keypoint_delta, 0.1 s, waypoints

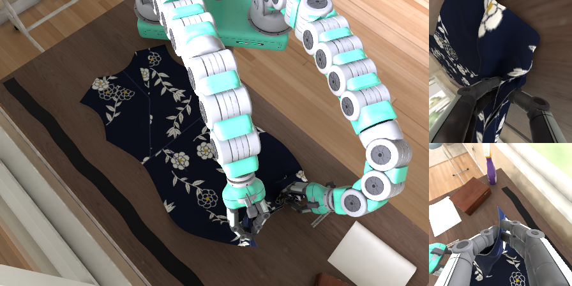R 96 840 167, 19 80 -57, -96 2 -29, 0, tips 0 -10 146, 12 5 146, -12 5 147. L 239 1068 316, -64 73 25, 36 57 -74, 0, tips 0 11 146, 12 -5 147, -12 -6 148. Camera 1878, 1 91 42, 100 -2 0

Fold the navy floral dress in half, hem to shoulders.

R498496498499502502499502502t500527485i500480490m500481490 L499502500501499502501499502t500488494i500510496m500512495
